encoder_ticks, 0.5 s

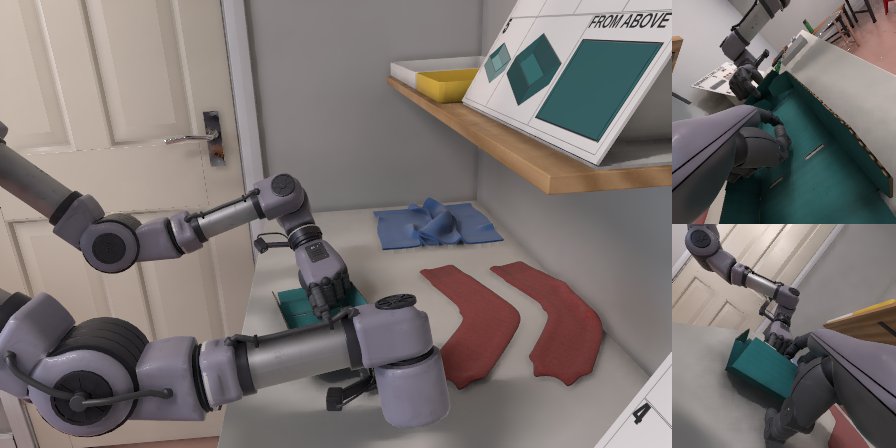R joints 43 12 52 84 -93 -85, 614 -153 35, 7 61 -79, 8 78 62, 42, tips 15 8 119, 24 85 120, 5 44 74, -11 40 66, -27 37 60. L joints 38 -12 67 36 -88 -81, 614 25 -3, 18 -18 -97, -1 98 -18, 0, tips 32 -78 95, 27 -114 120, 5 -40 64, -11 -37 58, -27 -36 55. Torso joints 363. Base. Camera 413 -789 490, 25 90 -35, 95 -29 -6
2543,2183,2637,3003,995,1084,42,15,8,119,24,85,120,5,44,74,-11,40,66,-27,37,60,2480,1911,2812,2457,1042,1126,0,32,-78,95,27,-114,120,5,-40,64,-11,-37,58,-27,-36,55,363,0,0,2048

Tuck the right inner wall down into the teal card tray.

2513,2156,2718,3000,1006,1138,41,16,8,119,24,85,120,5,44,75,-11,40,66,-27,36,60,2469,1896,2802,2390,1052,1120,0,32,-78,94,24,-79,126,5,-40,64,-11,-38,58,-27,-36,55,362,0,0,2048
